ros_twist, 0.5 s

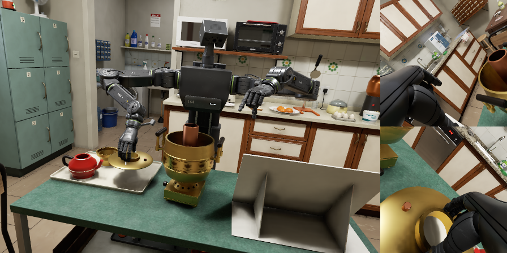R 489 -254 109, 1 0 -100, 100 2 1, 63, tips 12 2 106, 19 78 106, 3 78 105, -11 73 102, -23 75 91. L 563 190 364, 28 -24 -93, -71 60 -37, 60, tips 12 10 103, 12 -88 104, 5 -37 62, -8 -34 55, -18 -33 50. Base. Camera 1371 96 532, -95 -12 -29, -15 99 8

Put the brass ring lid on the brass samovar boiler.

right_twist: {linear: {x: -0.086, y: 0.026, z: 0.192}, angular: {x: 0.00, y: 0.01, z: 0.58}}
right_gripper: {position: 0.049}
right_thumb: {thumb_x: 0.000, thumb_y: 0.000, thumb_z: 0.000}
right_index: {index_x: 0.000, index_y: 0.000, index_z: 0.000}
right_middle: {middle_x: 0.000, middle_y: 0.000, middle_z: 0.000}
right_ring: {ring_x: 0.000, ring_y: 0.000, ring_z: 0.000}
right_little: {little_x: 0.000, little_y: 0.000, little_z: 0.000}
left_twist: {linear: {x: -0.001, y: 0.000, z: 0.000}, angular: {x: 0.00, y: 0.00, z: 0.00}}
left_gripper: {position: 0.060}
left_thumb: {thumb_x: 0.000, thumb_y: 0.000, thumb_z: 0.000}
left_index: {index_x: 0.000, index_y: 0.000, index_z: 0.000}
left_middle: {middle_x: 0.000, middle_y: 0.000, middle_z: 0.000}
left_ring: {ring_x: 0.000, ring_y: 0.000, ring_z: 0.000}
left_little: {little_x: 0.000, little_y: 0.000, little_z: 0.000}
cmd_vel: {linear: {x: 0.000, y: 0.000}, angular: {z: 0.000}}
